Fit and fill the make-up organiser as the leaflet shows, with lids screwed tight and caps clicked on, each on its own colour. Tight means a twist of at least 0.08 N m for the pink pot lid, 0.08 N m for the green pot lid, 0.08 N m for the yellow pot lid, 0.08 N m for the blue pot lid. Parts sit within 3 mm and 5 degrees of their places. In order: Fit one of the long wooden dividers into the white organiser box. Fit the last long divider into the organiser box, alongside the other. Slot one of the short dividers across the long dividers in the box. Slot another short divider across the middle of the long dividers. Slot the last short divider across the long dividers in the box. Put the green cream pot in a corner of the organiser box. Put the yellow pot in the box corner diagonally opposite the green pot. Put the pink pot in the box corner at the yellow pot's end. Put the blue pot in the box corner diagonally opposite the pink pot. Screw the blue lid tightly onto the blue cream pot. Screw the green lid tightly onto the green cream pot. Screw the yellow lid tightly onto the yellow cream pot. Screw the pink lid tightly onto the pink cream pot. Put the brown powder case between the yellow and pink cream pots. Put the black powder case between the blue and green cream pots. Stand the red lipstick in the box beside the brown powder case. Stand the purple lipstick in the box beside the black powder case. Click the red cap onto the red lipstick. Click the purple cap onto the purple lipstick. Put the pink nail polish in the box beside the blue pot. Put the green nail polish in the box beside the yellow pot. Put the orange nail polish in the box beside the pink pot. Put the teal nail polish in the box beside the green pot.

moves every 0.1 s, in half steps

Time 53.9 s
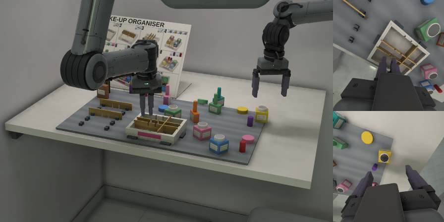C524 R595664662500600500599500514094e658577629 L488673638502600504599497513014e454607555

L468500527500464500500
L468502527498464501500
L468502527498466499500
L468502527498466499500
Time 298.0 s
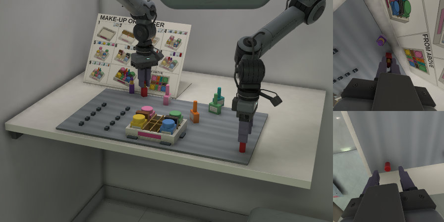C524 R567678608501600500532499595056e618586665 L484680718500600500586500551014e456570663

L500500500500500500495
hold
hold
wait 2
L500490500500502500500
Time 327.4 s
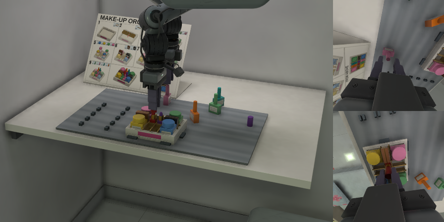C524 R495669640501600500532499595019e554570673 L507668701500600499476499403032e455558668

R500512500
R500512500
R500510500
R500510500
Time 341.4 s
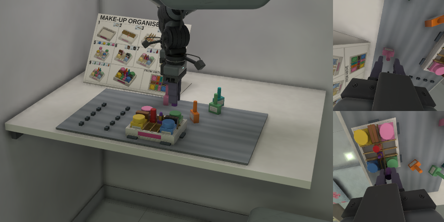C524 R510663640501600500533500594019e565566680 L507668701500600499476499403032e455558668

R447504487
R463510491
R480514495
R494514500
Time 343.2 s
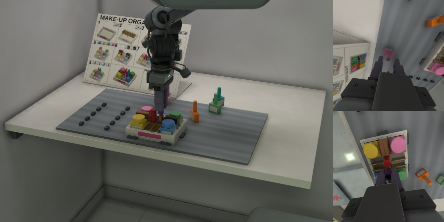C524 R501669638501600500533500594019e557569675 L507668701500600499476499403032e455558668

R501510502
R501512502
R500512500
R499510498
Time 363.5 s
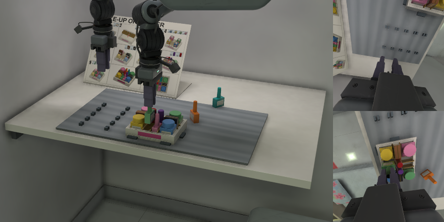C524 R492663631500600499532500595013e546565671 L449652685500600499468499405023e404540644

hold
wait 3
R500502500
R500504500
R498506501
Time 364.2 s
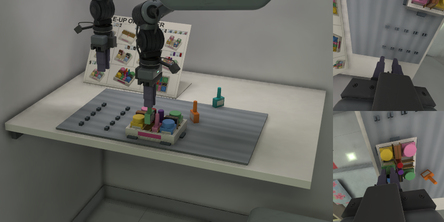C524 R492663631500600499532500595013e546565671 L449652685500600499468499405023e404540644

R498508501
R500510500
R500510500
R500510500500502500500
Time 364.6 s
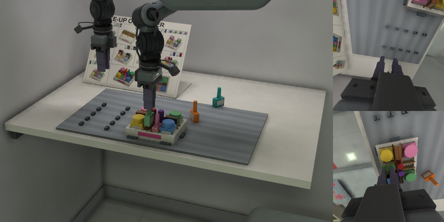C524 R492665631500600499532500595013e546566671 L449652685500600499468499405023e404540644

R500510500
R500512500e505512495
R500512500
R500510500e509516494
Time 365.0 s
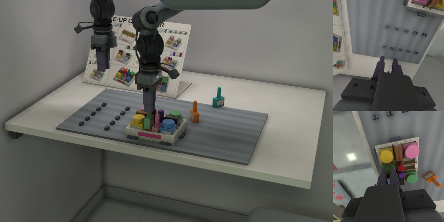C524 R492668631501600499533501594013e547568669 L449652685500600499468499405023e405540644

R501510502
R501512502e507516496
R500512500
R499510498
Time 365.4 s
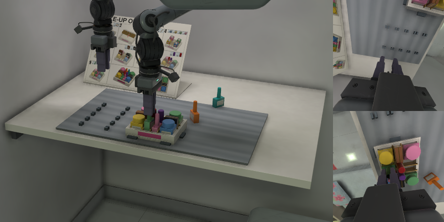C524 R492671631501600499533501594013e548572668 L449652685500600499468499405023e405540644

R500510500
R500512500
R500512500
R498510499
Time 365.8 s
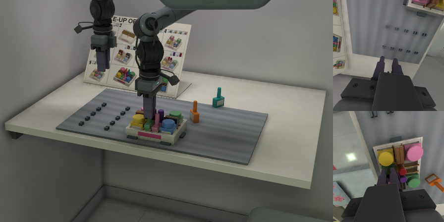C524 R492673631501600499533500594013e548573668 L449652685500600499468499405023e405540644

R500508500e507514494
R500508500
R502508499e511518493
R500500500e501498502
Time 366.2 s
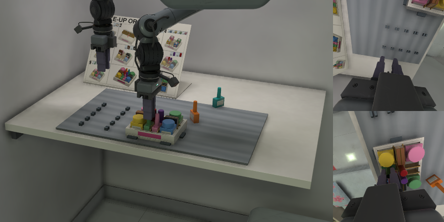C524 R491674631501600500533500594013e549576666 L449652685500600499468499405023e405540644

hold
hold
hold
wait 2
R501500502500500500515
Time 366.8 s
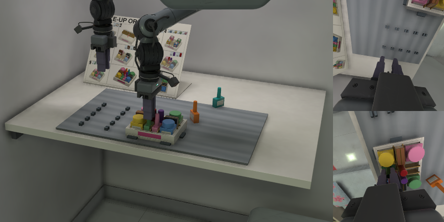C524 R491674631500600499533501594013e549575667 L449652685500600499468499405023e405540644

R500500500500500500511
hold
R500500500
hold
hold
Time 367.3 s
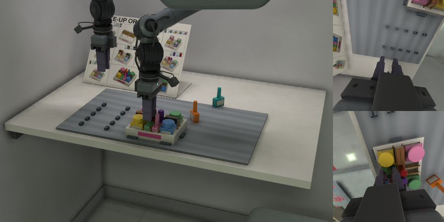C524 R491674631500600499533501594024e549575667 L449652685500600499468499405023e405540644

hold
hold
R500490500
R500478500
R500460500
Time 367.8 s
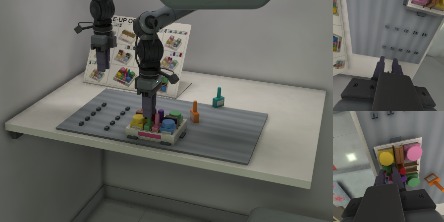C524 R491671631500600499533500594024e549574668 L449652685500600499468499405023e405540644

R507448502500498500500
R527456524500490500500
R551474544500484500500
R566488555500476500500e560472546
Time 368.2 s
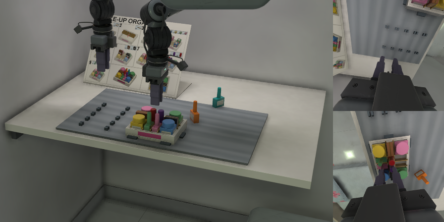C524 R497663636500600500527500596024e555569674 L449652685500600499468499405023e405540644

R568496554500470500500
R568500552500468500500
R568500554500466500500
R568502554500464500500
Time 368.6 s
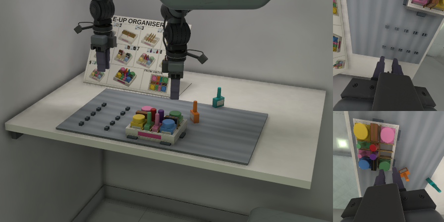C524 R514662649500600500499500600024e570563683 L449652685500600499468499405023e405540644

R568504554500466500500e562468525
R565504551500468500500
R560506548500468500500
R550514539502474499500
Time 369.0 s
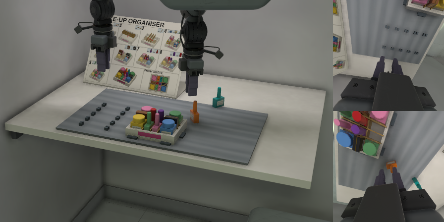C524 R527663659500600500478500597024e584556688 L449652685500600499468499405023e404540644

R534520528502484499500
R516522512500492500500
R503520503
R500512500
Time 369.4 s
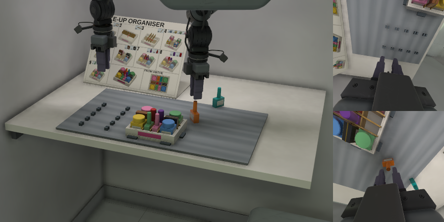C524 R531668663500600500470500595024e589557688 L449652685500600499468499405023e404540644

hold
R500500500
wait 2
R500502500
R500504500
R500508500
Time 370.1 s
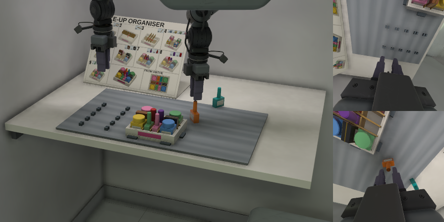C524 R531668663500600500470500595024e589558687 L449652685500600499468499405023e405540644

R500510500
R500510500
R500512500
R500512500
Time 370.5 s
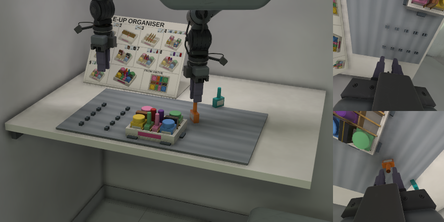C524 R531670663500600500470500595024e588559687 L449652685500600499468499405023e405540644

R499510498
R500510500
R500512500
R500512500
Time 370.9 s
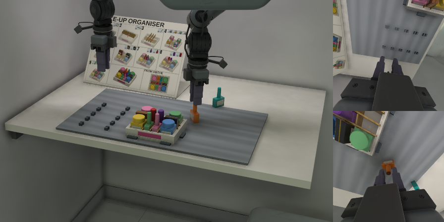C524 R531673663500600500470500595024e588561686 L449652685500600499468499405023e405540644

R500510500
R500510500
R502510499
R502506499
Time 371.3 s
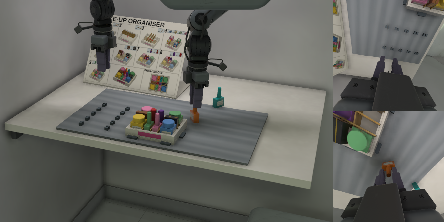C524 R531676663500600500470500595024e588562686 L449652685500600499468499405023e405540644

hold
hold
R500500500500498500476
Re492494502
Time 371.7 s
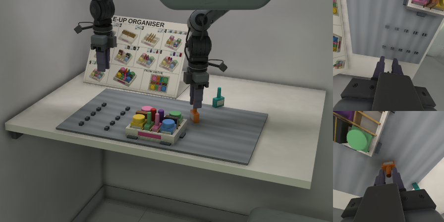C524 R531676663500600500469500595024e588563686 L449652685500600499468499405023e405540644

hold
R498500501
hold
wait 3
R500492500
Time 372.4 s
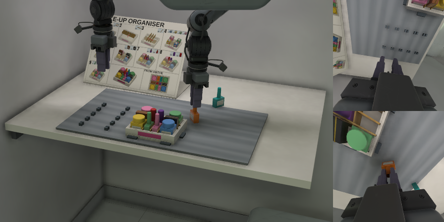C524 R531676663500600500469500595013e587562686 L449652685500600499468499405023e404540644

R500482500
R501466502
R501450502
R496434499499502498500
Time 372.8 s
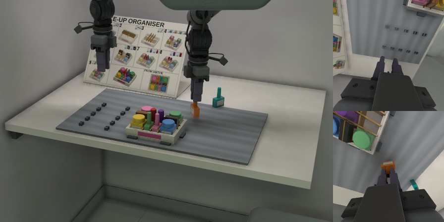C524 R531669663500600500469499595013e589558688 L449652685500600499468499405023e404540644

R488428493499504498500
R465440484500508500500e469470506
R444458476500514500500
R435476472500522500500
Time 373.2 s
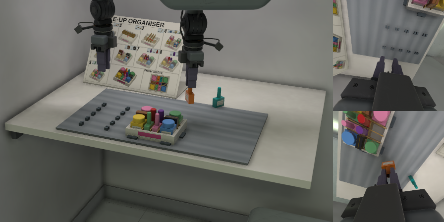C524 R524656660500600500475500597013e583552689 L449652685500600499468499405023e405540644

R439490473500528500500
R448498476500530500500
R454500481500532500500
R457500485500532500500
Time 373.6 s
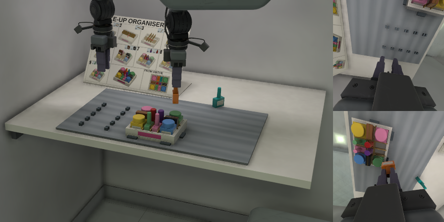C524 R513655655500600500495500600013e572556686 L449652685500600499468499405023e405540644

R458498482500530500500
R458498482500530500500e461506486
R458502482500530500500e457498487
R463510485500528500500
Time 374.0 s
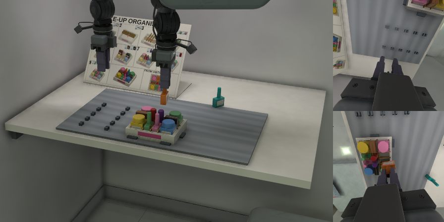C524 R503655651501600500521500598013e563557683 L449652685500600499468499405023e405540644

R467518486501524502500
R481528491501514502500
R493536498
R500530500
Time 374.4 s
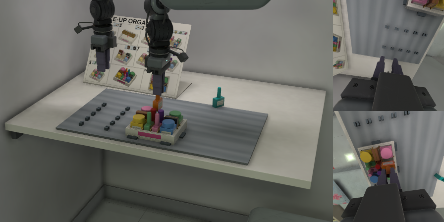C524 R498661649500600500532500595013e559562679 L449652685500600499468499405023e405540644

R502520499500500500500
hold
hold
hold
R501500502
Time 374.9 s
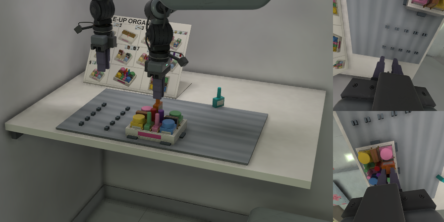C524 R499663649500600500532500595013e559563679 L449652685500600499468499405023e405540644

R501502502
R500504500
R500506500
R500508500
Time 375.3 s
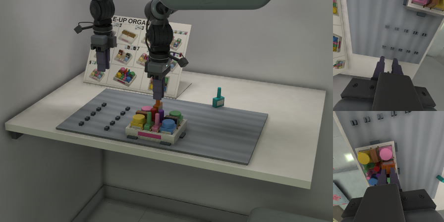C524 R499664649500600500532500595013e559564679 L449652685500600499468499405023e405540644

R500510500
R500510500
R500510500e495498497
R500510500
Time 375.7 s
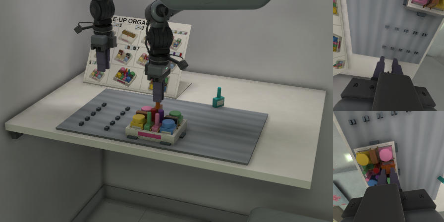C524 R499666649500600500532500595013e558564678 L449652685500600499468499405023e405540644

R498510501
R500512500
R500512500
R500510500
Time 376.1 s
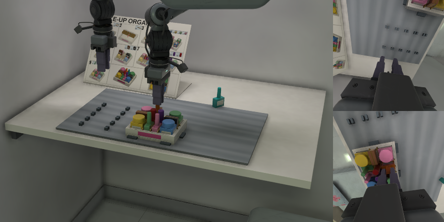C524 R498668649500600500532500595013e558566677 L449652685500600499468499405023e405540644

R500510500
R500510500
R500510500
R500512500
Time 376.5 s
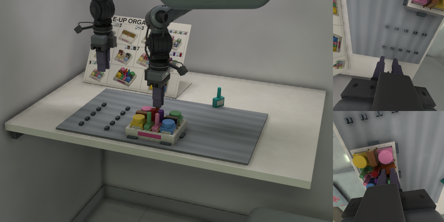C524 R499671649500600500532500595013e558567676 L449652685500600499468499405023e405540644

R500512500
R500510500
R500510500
R500510500
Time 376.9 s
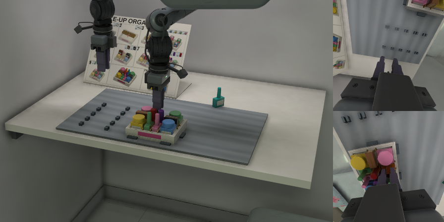C524 R499674649500600500532500595013e558568676 L449652685500600499468499405023e405540644

R500510500
R500500500
hold
hold
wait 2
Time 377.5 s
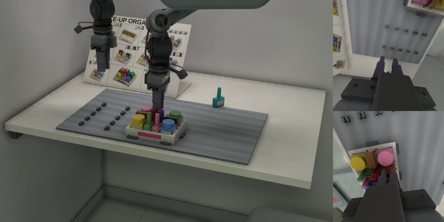C524 R498674649500600500532500595013e558569676 L449652685500600499468499405023e405540644

hold
R500500500500500500515
R500500500500500500511
hold
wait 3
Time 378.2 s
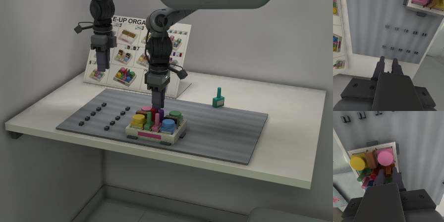C524 R499674649500600500532500595024e558569676 L449652685500600499468499405023e405540644

hold
hold
R500490500
R500478500
R501462502
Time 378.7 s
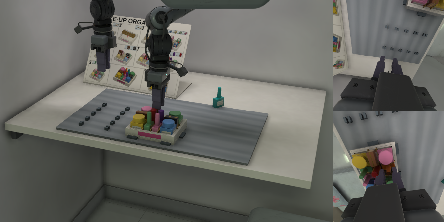C524 R499671649500600500532500595024e558567676 L449652685500600499468499405023e405540644

R505452505500502500500
R526458520499508498500
R546472540499514498500
R561486552500518500500e566480530
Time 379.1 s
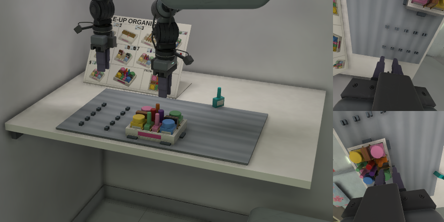C524 R505663655500600500539500592024e565563681 L449652685500600499468499405023e405540644

R564496553500518500500
R563500551498518501500
R561500552498520501500
R562502554500520500500
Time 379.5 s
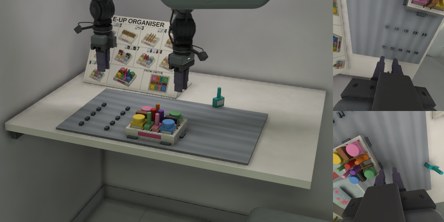C524 R519662667500600499553500585024e581560686 L449652685500600499468499405023e405540644

R561504552500520500500
R564502553500520500500e564484508
R564502555500518500500
R564502553500518500500
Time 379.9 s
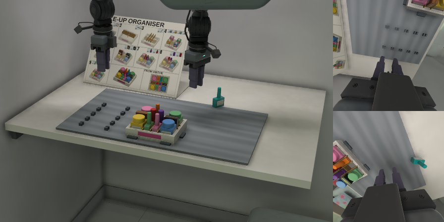C524 R532663677500600500563500578024e596557687 L449652685500600499468499405023e405540644

R563502551499520498500
R561502552500520500500
R559502553500520500500
R561502552500520500500e546486494
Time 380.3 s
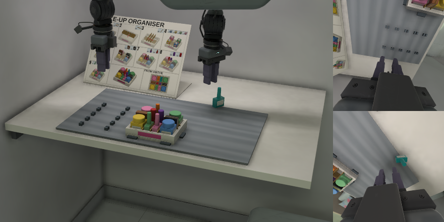C524 R547663690500600499575500566024e608555686 L449652685500600499468499405023e405540644

R558504549500518500500
R545512538500514500500
R529522525500508500500
R513522511500504500500
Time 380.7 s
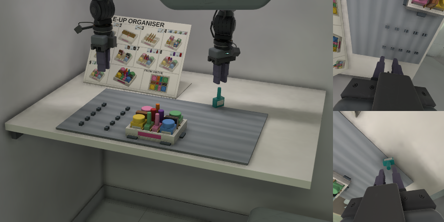C524 R556667698500600499581501559024e615555685 L449652685500600499468499405023e405540644

R505518503
hold
hold
hold
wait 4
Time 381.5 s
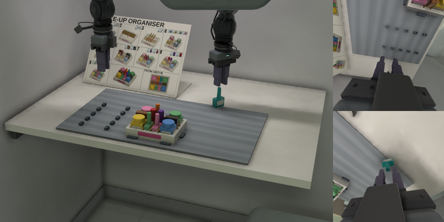C524 R556668698500600499581500558024e615556684 L449652685500600499468499405023e405540644

hold
R500502500
R498504499
R498508499500498500500
R498510499
